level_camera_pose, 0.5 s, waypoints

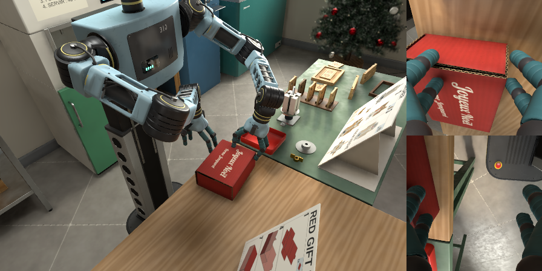R -55 700 779, 9 99 -6, -84 11 54, 105, tips 19 -61 131, 19 60 131, -19 60 131, -19 -60 131. L 120 683 721, -30 95 -6, 82 23 -52, 75, tips 18 46 131, 19 -46 131, -19 -46 131, -19 46 131. Base. Camera 1578, -4 65 76, 100 6 0
R486675445509599494416511554105t500500500i500500500m500500500r500500500 L530671430470595494582523448075t500500500i500500500m500500500r500500500 B500500500

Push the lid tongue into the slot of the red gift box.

R487675445509599494416511554105r500501499 L530671430475596491583517447075m500501500
